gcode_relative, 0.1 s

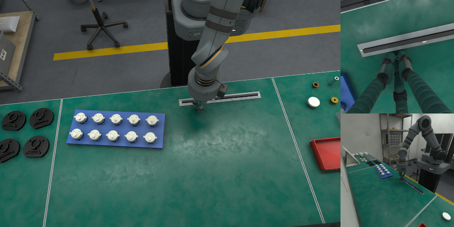R 412 -47 812, 0 0 -100, -50 87 0, 10. Base. Camera 754 -163 1528, -42 0 -91, 10 99 -4

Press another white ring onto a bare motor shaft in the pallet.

G91 G1 X0.0 Y0.0 Z0.0 A0.0 B0.0 C0.0 S7.2
